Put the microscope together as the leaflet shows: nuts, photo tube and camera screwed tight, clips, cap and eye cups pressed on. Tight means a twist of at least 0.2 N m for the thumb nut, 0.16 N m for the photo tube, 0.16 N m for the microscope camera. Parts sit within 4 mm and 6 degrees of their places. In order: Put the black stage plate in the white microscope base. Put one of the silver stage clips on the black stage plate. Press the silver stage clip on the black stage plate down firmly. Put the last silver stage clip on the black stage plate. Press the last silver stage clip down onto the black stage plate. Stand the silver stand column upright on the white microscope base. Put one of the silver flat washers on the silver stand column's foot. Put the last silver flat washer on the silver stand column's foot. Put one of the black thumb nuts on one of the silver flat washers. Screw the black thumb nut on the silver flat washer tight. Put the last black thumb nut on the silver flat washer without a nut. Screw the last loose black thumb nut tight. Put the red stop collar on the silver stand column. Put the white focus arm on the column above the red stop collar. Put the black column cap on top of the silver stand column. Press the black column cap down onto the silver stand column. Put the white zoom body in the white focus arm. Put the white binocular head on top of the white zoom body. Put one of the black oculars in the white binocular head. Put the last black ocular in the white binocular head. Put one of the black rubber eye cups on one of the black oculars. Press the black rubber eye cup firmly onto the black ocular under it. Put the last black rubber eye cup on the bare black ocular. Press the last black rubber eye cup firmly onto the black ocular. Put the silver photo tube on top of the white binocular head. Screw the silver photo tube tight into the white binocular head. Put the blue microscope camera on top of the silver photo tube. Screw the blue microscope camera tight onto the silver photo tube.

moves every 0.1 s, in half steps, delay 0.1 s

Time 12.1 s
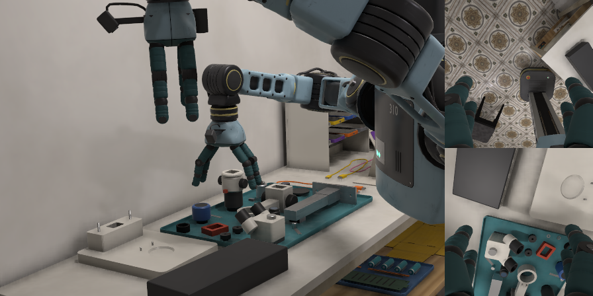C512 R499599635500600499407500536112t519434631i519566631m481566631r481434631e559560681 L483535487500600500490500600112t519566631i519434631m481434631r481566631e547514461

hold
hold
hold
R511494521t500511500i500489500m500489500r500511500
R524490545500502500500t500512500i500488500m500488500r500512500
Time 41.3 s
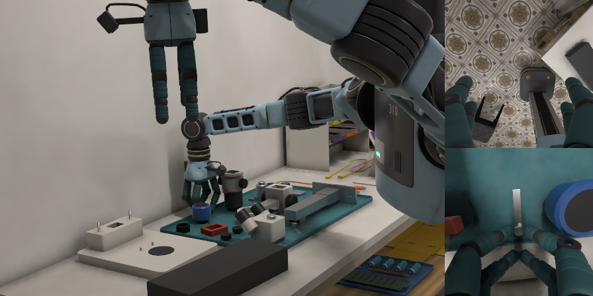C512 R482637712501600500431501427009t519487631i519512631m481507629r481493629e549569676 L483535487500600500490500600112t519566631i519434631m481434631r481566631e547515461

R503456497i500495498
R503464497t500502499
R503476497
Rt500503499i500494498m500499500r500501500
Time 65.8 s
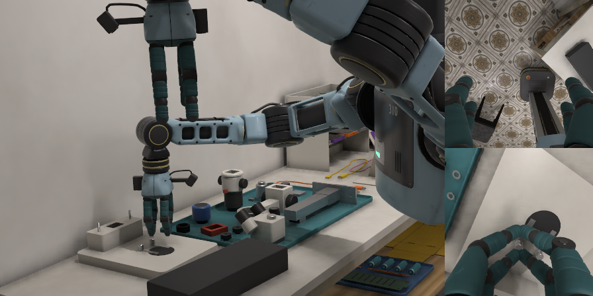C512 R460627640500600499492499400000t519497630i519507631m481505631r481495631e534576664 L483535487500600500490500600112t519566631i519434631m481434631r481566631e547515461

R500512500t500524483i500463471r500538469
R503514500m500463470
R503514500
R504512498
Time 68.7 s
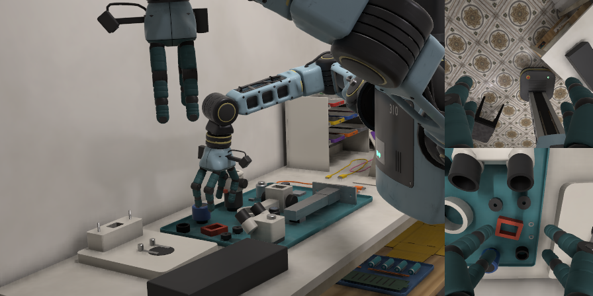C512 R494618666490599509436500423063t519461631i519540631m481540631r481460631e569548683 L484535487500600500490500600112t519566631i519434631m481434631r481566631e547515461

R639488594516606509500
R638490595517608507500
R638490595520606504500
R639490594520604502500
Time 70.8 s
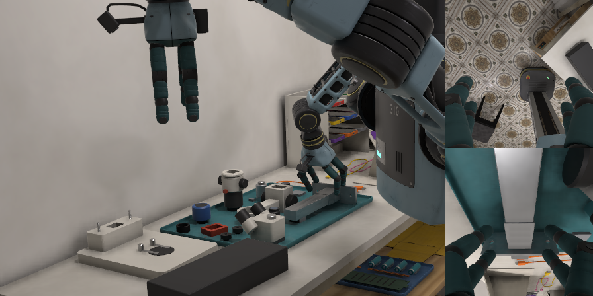C512 R564628716525591532420501560064t519460631i519540631m481540631r481460631e598521672 L484535487500600500490500600112t519566631i519434631m481434631r481566631e547515461

R503534497
hold
hold
hold
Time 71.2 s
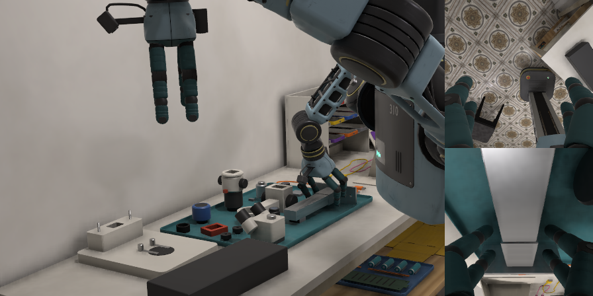C512 R564633716525591532420501560064t519460631i519540631m481540631r481460631e595525675 L483535487500600500490500600112t519566631i519434631m481434631r481566631e547515461

hold
R500498500499500501500
hold
R501498499
hold
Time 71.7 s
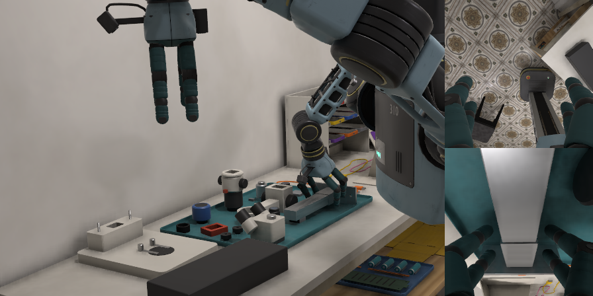C512 R564633716525592532420500560064t519460631i519540631m481540631r481460631e595525675 L483535487500600500490500600112t519566631i519434631m481434631r481566631e547515461

Rt500505500i500495500m500495500r500505500
hold
Rt500505500i500495500m500495500r500505500
Rt500505500i500495500m500495500r500505500
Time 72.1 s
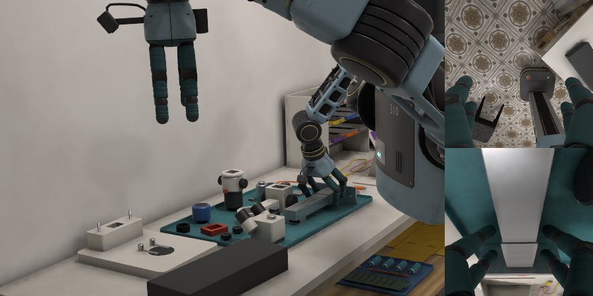C512 R564633716524592532420500560056t519464631i519536631m481536631r481464631e595525675 L483535487500600500490500600112t519566631i519434631m481434631r481566631e547515461

Rt500505500i500495500m500495500r500505500
Rt500505500i500495500m500495500r500505500
Rt500505500i500495500m500495500r500505500
Rt500505500i500495500m500495500r500505500
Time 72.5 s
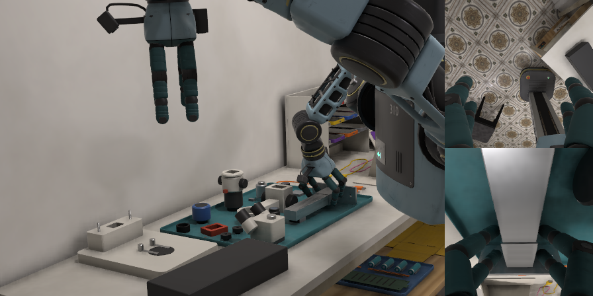C512 R564633716524592532420500560045t519470631i519531631m481531631r481469631e595525675 L483535487500600500490500600112t519566631i519434631m481434631r481566631e547515461

Rt500506500i500495500m500495500r500505500
Rt500506500i500495500m500495500r500505500
Rt500501500i500498500m500499500r500505500
Ri500501500r500505500
Rt500512496i500484495m500483495r500515496
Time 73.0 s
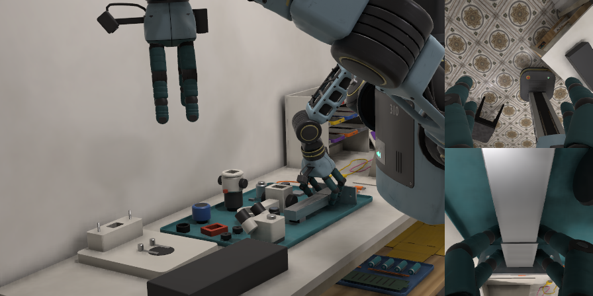C512 R564633716524592532420501560038t519474632i519528631m481528631r481474631e595525675 L484535487500600500490500600112t519566631i519434631m481434631r481566631e547515461

Rt500523491i500468487m500467487r500530488
Rt500530486i500457477m500457477r500540478
Ri500458478
hold
Rt500528488
R501494499
R500480500
R500462500
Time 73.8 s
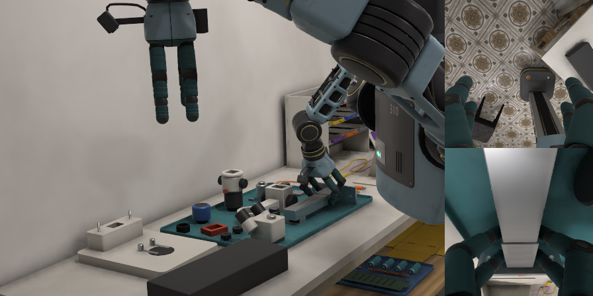C512 R564633716524592532420500560033t519477630i519526631m481526631r481477631e595525675 L483535487500600500490500600112t519566631i519434631m481434631r481566631e547515461

R501450499
R503446497500500500500
R503460497
R501474499
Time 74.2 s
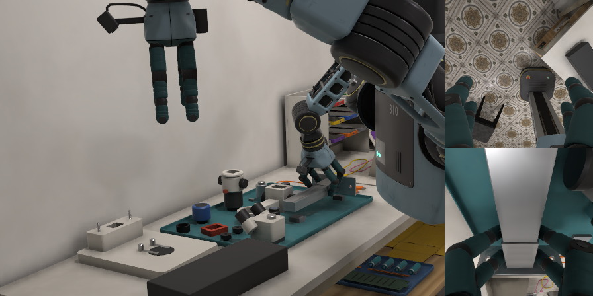C512 R564626716525591532420501560033t519477630i519526631m481526631r481477631e597522672 L484535487500600500490500600112t519566631i519434631m481434631r481566631e547515461

hold
R501492499
hold
hold
hold
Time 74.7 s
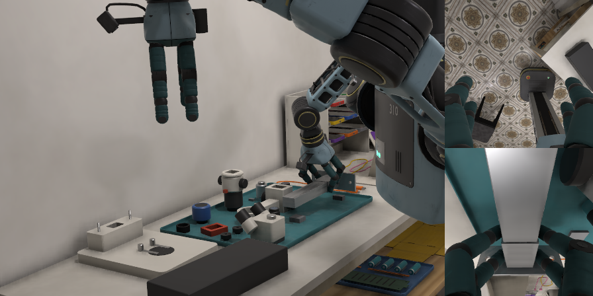C512 R564625716525591532420501560033t519477630i519526631m481526631r481477631e598520671 L483535487500600500490500600112t519566631i519434631m481434631r481566631e547515461

R498472493499498501500
R491446486497490503500
R471414472491466508500e549474460
R452400455482440511500e564478452
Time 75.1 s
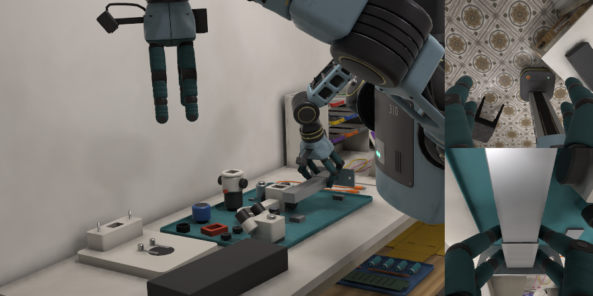C512 R563620715523592532418501557033t519477630i519526631m481526631r481477631e599519670 L483535487500600500490500600112t519566631i519434631m481434631r481566631e547515461

R431404439474416512500e566494459
R419422428467402511500e552514477
R412442425463394505500e531532501
R411456426462390501500
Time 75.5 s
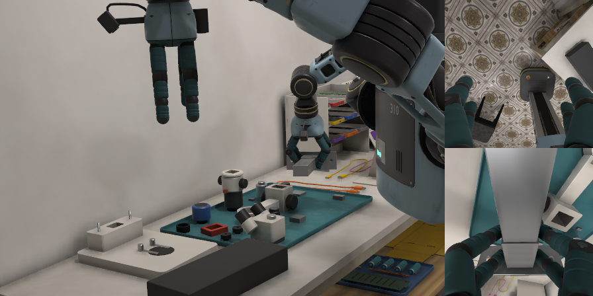C512 R551606705505597524401501514033t519477630i519526631m481526631r481477631e609516663 L484535487500600500490500600112t519566631i519434631m481434631r481566631e547515461

R412464427461390495500
R414470432463390491500
R414474432465390485500
R414480432468390479500
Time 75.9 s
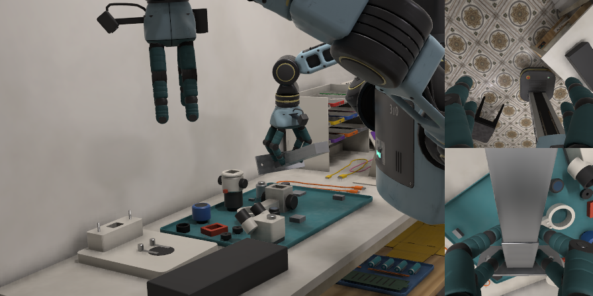C512 R536601693500600504412501453033t519477630i519526631m481526631r481477631e608523668 L483535487500600500490500600112t519566631i519434631m481434631r481566631e547515462

R418486433472390475500
R418492436477392472500
R421494438482392468500
R425494439488398468500
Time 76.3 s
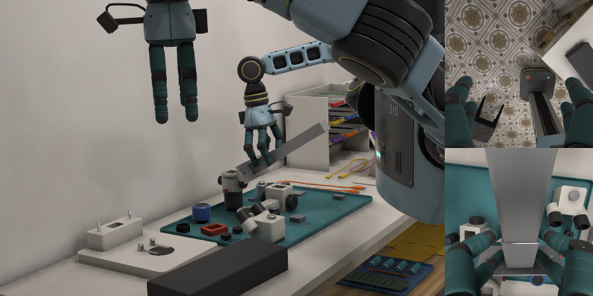C512 R522599682517598493457501410033t519477630i519526631m481526631r481477631e592531678 L483535487500600500490500600112t519566631i519434631m481434631r481566631e547515461

R445494454493422475500
R465496467496450483500
R483496480501470490500
R489496485501478493500
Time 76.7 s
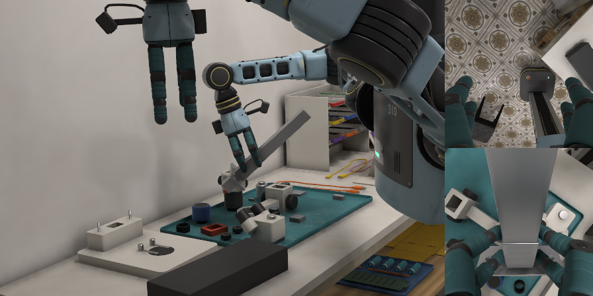C512 R513599675532595499500499400033t519477630i519526631m481526631r481477631e574543683 L483535487500600500490500600112t519566631i519434631m481434631r481566631e547515461

R489494488502482494500
R488496487501482493500
R486496485501482493500
R486496485501480493500e469524496 Le499500501
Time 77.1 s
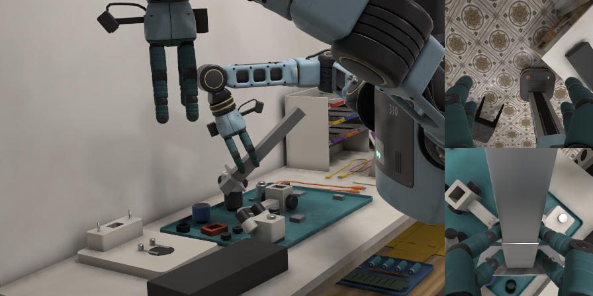C512 R511599674536593504511500401033t519477630i519526631m481526631r481477631e569548683 L483535487500600500490500600112t519566631i519434631m481434631r481566631e547515461

R489496488501482496500e471520496
R495498490501486496500e480520496
R497496492500490497500e486500498 Le499498501
hold
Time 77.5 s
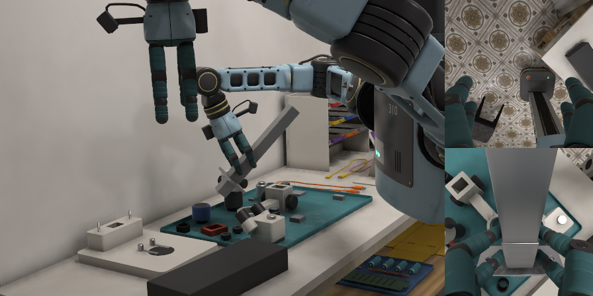C512 R509599672538592508521500402033t519477630i519526631m481526631r481477631e564551683 L483535487500600500490500600112t519566631i519434631m481434631r481566631e547514461

hold
hold
hold
hold
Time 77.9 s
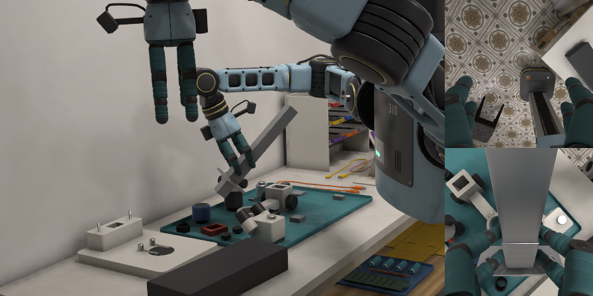C512 R508599672538592508522499403033t519477630i519526631m481526631r481477631e563551683 L483535487500600500490500600112t519566631i519434631m481434631r481566631e547514461

hold
R507494498501500499500
hold
R496492499501492501500
R477486496502484510500t500527489r500539478
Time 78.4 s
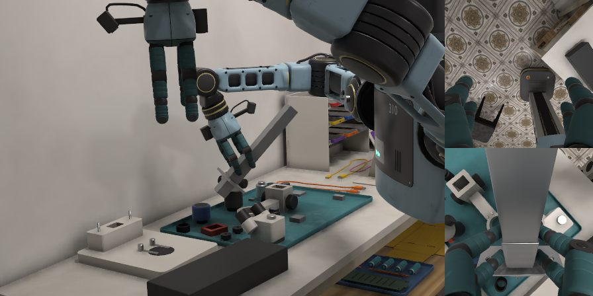C512 R509599672538592509522500403033t519477630i519526631m481526631r481477631e563550683 L483535487500600500490500600112t519566631i519434631m481434631r481566631e547514461

R456482496505468518500e485434487
R439476494507454528500e486438485
R432474493513442533500e492452488
R430472491516436536500e498472493
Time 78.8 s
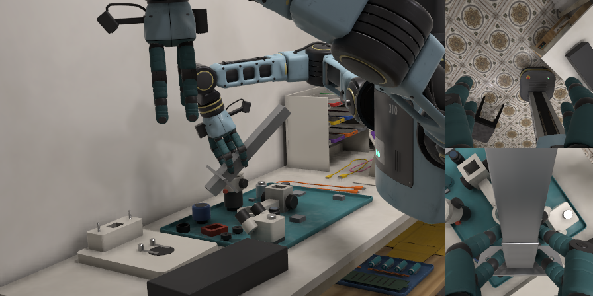C512 R502598672529594516536504407033t519477630i519526631m481526631r481477631e561541681 L483535487500600500490500600112t519566631i519434631m481434631r481566631e547514461

R433474491522434536500e504488498
R437476490525432535500e509498502
R441478488530432532500e507508504
R444476485533432529500
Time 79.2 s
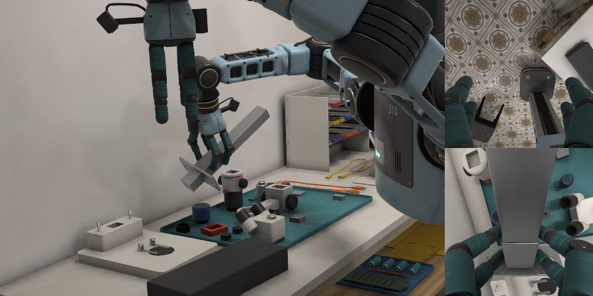C512 R490595671501595532565524428033t519477630i519526631m481526631r481477631e561539680 L483535487500600500490500600112t519566631i519434631m481434631r481566631e547514461

R445478483537434527500
R445478483541434526500
R446480482547436523500
R446480482549438520500
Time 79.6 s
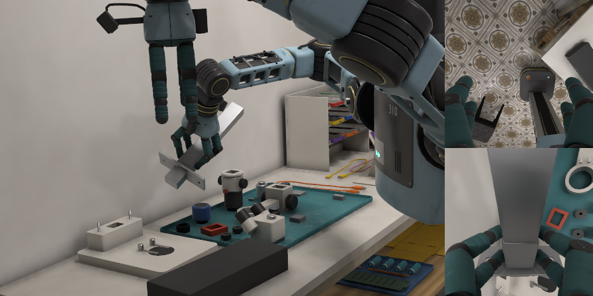C512 R479592670472585545581546463033t519477630i519526631m481526631r481477630e562540681 L483535487500600500490500600112t519566631i519434631m481434631r481566631e547514461

R446480479552440517500
R445482478556442515500
R442480475559444512500
R440480471561448509500
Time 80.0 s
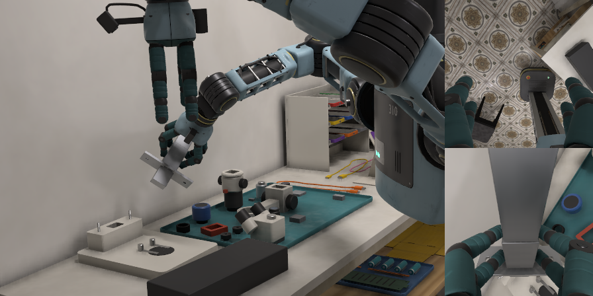C512 R469589668447566553581559507033t519477630i519526631m481526631r481477630e561536679 L483535487500600500490500600112t519566631i519434631m481434631r481566631e547514461

R438480467565450505500
R435480461567454500500
R431482455566456489500
R422484447564460476500
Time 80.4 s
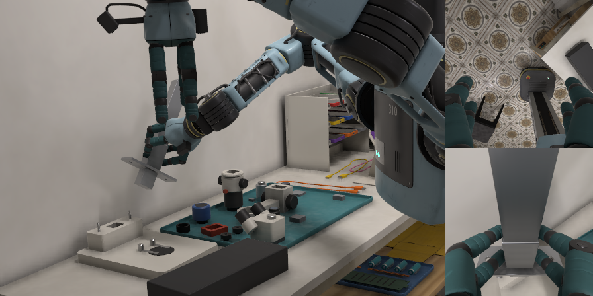C512 R458587664430545556571550549033t519477630i519526631m481526631r481477630e552527673 L483535487500600500490500600112t519566631i519434631m481434631r481566631e547514461

R416496441562464466500e407472418
R413516439557468463500e405504424
R424542444548474467500e412526433
R444562458531482477500e424540446
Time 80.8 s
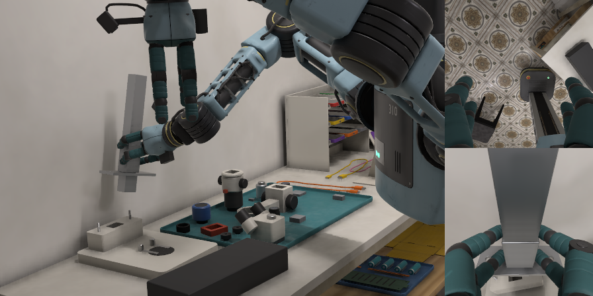C512 R444587655425537555563516576033t519477630i519526631m481526631r481477630e537522660 L483535487500600500490500600112t519566631i519434631m481434631r481566631e547514461

R469566472518488489500e446550471
R486556485e464548489
R498536493
hold
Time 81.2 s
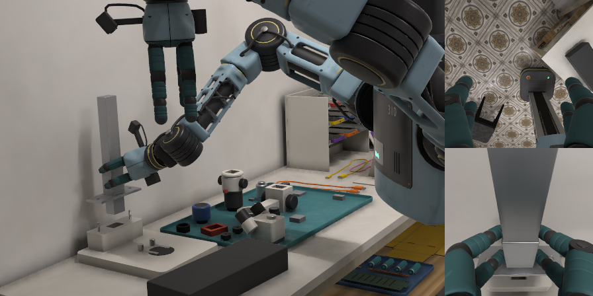C512 R435598649425538554558498582033t519477630i519526631m481526631r481477630e526529654 L483535487500600500490500600112t519566631i519434631m481434631r481566631e547514461

R503502500
R503496500500500500500
hold
hold
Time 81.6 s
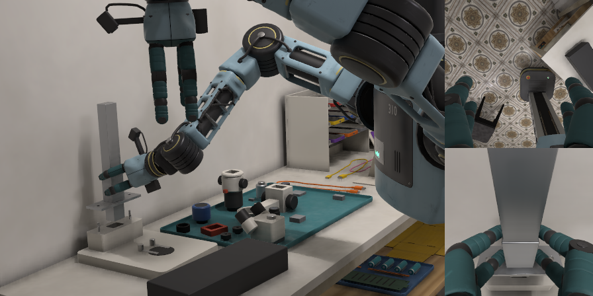C512 R435600649424538554557498582033t519477630i519526631m481526631r481477630e525531654 L483535487500600500490500600112t519566631i519434631m481434631r481566631e547514461

R501502499
R500510500500502503500
R500516500
R501516499
hold
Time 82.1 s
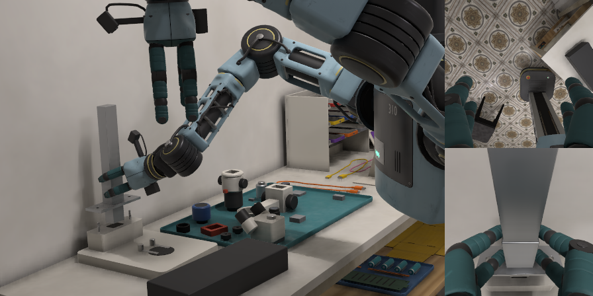C512 R435602650425537554558499581033t519477630i519526631m481526631r481477630e524532653 L483535487500600500490500600112t519566631i519434631m481434631r481566631e547514461

R504502498t499526490i501458477m501458477
hold
hold
hold
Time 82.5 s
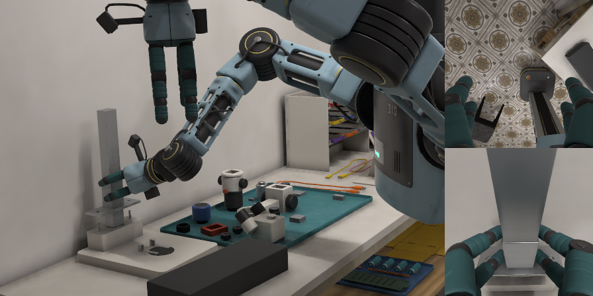C512 R435604650425537554558499581033t518477631i519526631m481526631r481477630e524533653 L483535487500600500490500600112t519566631i519434631m481434631r481566631e547514461

R501496499
R500496500
R501500499
R501502499
R503506497
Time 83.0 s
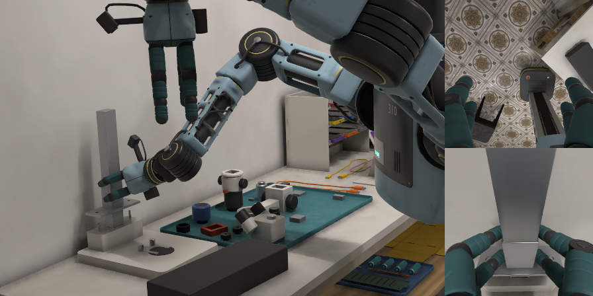C512 R434604650425537554558499581033t518477631i519526631m481526631r481477630e523533653 L483535487500600500490500600112t519566631i519434631m481434631r481566631e547514461

R501506499500500500500
hold
hold
hold
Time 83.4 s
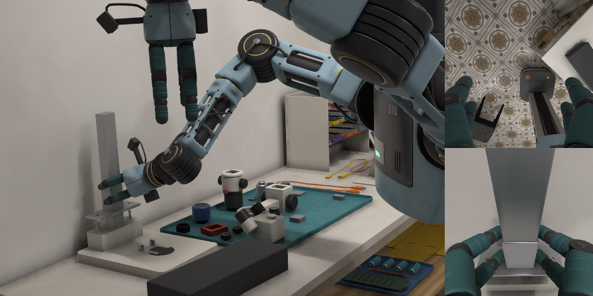C512 R434606650425537554558499581033t518477631i519526631m481526631r481477630e523534652 L483535487500600500490500600112t519566631i519434631m481434631r481566631e547514461

R505516497501500501500
R505536497
R505546497503500503500
R504538498
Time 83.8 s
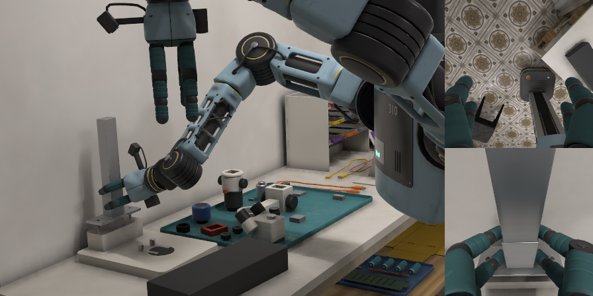C512 R435610649425537555558498581033t518477631i519526631m481526631r481477630e522535651 L483535487500600500490500600112t519566631i519434631m481434631r481566631e547514461

R504522498e486512482
R504508498
hold
hold
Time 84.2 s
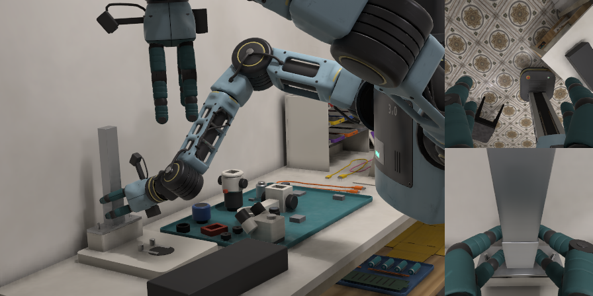C512 R435614649424536555558499581033t518477631i519526631m481526631r481477630e519538649 L483535487500600500490500600112t519566631i519434631m481434631r481566631e547514461

R504500498500500500500
hold
Rt500514496i500476492m500476492r500522492
Rt499500500i500501500m500499500r500499500
Rt500498500i500502500m500502500r500498500
Rt500496500i500504500m500504500r500496500
Rt500489500i500510500m500510500r500490500
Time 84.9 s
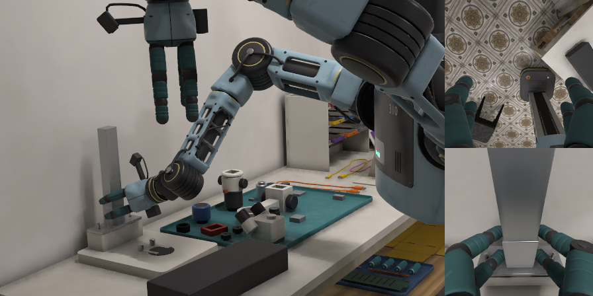C512 R435614649424536555558499581038t518474631i519529631m481529631r481474631e519538649 L483535487500600500490500600112t519566631i519434631m481434631r481566631e547514461

Rt501485500i500514500m500513500r500486500
Rt501490500i500508500m500509500r500489500
Rm500504500r500494500
hold
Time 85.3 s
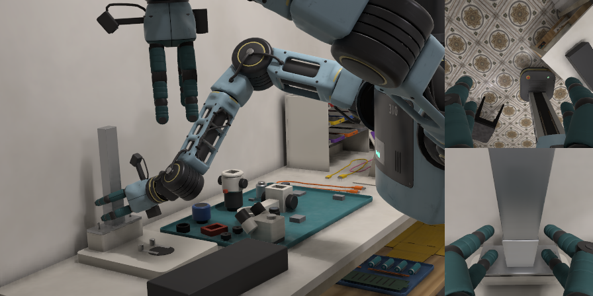C512 R435614649424536555558499581062t519461631i519539631m481539631r481462631e519538649 L483535487500600500490500600112t519566631i519434631m481434631r481566631e547514461

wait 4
R501500499
R515494489e505500507
R535482475e512498519
R554472463e518490524
R563466457
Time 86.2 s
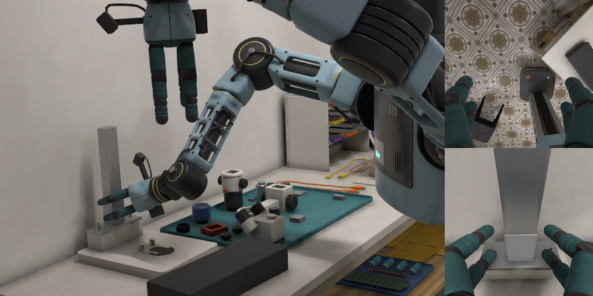C512 R438613647424536554558498581062t519461631i519539631m481539631r481461631e520538650 L483535487500600500490500600112t519566631i519434631m481434631r481566631e547514461

R552470463
R533480475
R515490489
hold
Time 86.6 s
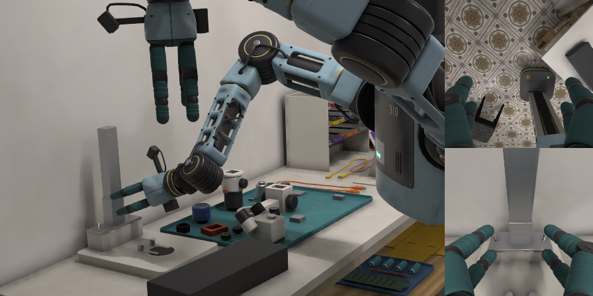C512 R446609641424536554558499582062t519461631i519539631m481539631r481461631e523535652 L484535487500600500490500600112t519566631i519434631m481434631r481566631e547515461

hold
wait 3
R503498503
R505498507 B500500502
R509498511500502500500 B501500504
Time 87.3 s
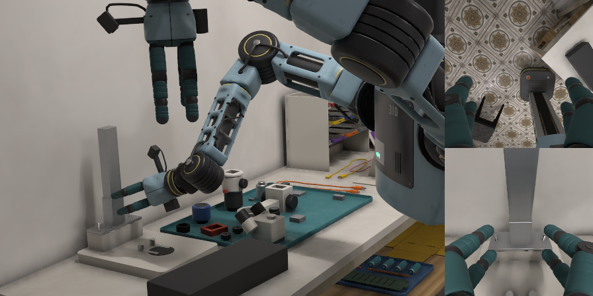C512 R446609641424536555558498581062t519461631i519539631m481539631r481461631e523534652 L483535487500600500490500600112t519566631i519434631m481434631r481566631e547515461

R514500518500504500500 B501500507
R517500523 B502501509
R521500530500506500500 B502501511
R526498534500506500500 B503501513
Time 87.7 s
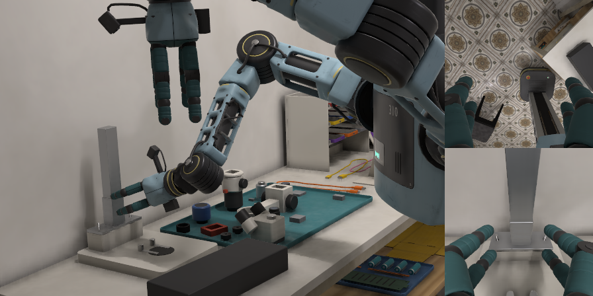C512 R445609641424536554558499582062t519461631i519539631m481539631r481461631e522534652 L484535485500600500489500599112t519566631i519434631m481434631r481566631e548515460

R530498541500508500500 B503501515
R534498546500508500500 B503501517
R535498551500510500500 B503501518
R538498555500510500500e530504538 B504501520
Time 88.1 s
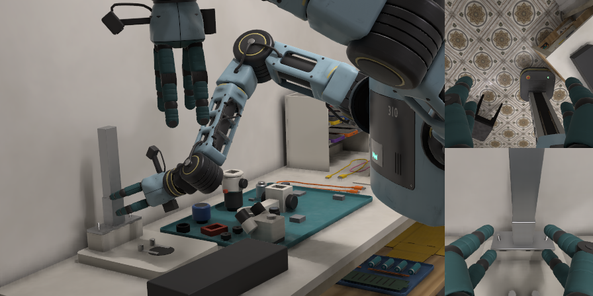C512 R445609640424536554557499582062t519461631i519539631m481539631r481461631e520534653 L486535479500600500484500599112t519566631i519434631m481434631r481566631e551515457

R542498560500512500500e533506543 B504501521
R543500564500512500500 B504501522
R546498566500512500500 B504502523
R548498567501512502500 B504502523
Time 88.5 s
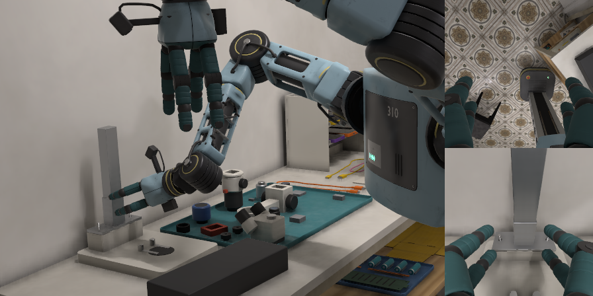C512 R445609640424537553557499582062t519461631i519539631m481539631r481461631e518534654 L490535472500600500478500598112t519566631i519434631m481434631r481566631e556514454

R549498566501514502500 B505502524
R549498569501514502500 B505501524
R547500570500514500500 B505501524
R549500571502514499500e554512547 B504501524
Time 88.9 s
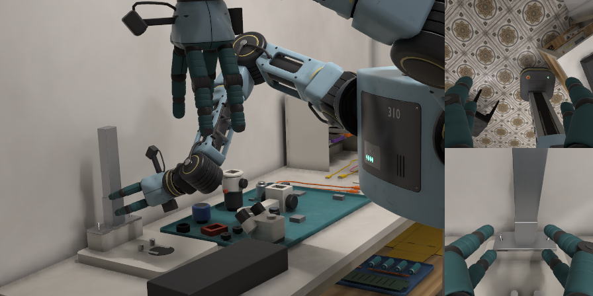C512 R444608639423536553557499582062t519461631i519539631m481539631r481461631e517535656 L495535463500600500471500596112t519566631i519434631m481434631r481566631e562514450

R548498569502514499500 B504502524
R548498564500512500500 B504502523
R546498563500512500500 B504501522
R542498561501512502500 B504501521
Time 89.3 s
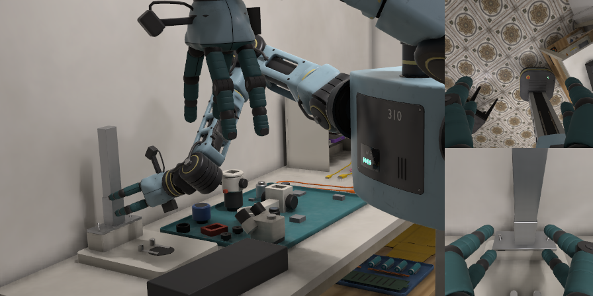C512 R445609639424537553557499582062t519461631i519539631m481539631r481461631e517536656 L500535455500600500465500594112t519566631i519434631m481434631r481566631e568515447

R540498560502512499500 B504501520
R539498556502512499500 B504501519
R536496553500512500500 B503501517
R532496548501510502500 B503501515
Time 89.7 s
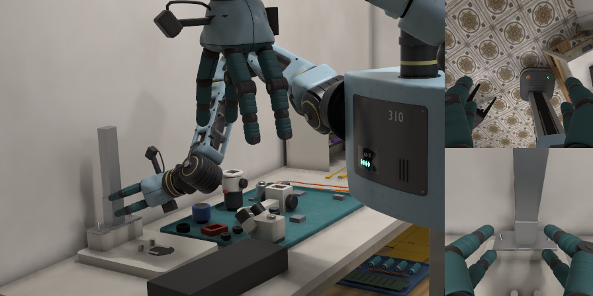C512 R444609639423537553556499583062t519461631i519539631m481539631r481461631e513530651 L505535448500600500459500591112t519566631i519434631m481434631r481566631e573515445

R528496542501508502500 B502501513
R525498537502508499500 B502501511
R520498530 B502501509
R518498522500506500500 B502500507
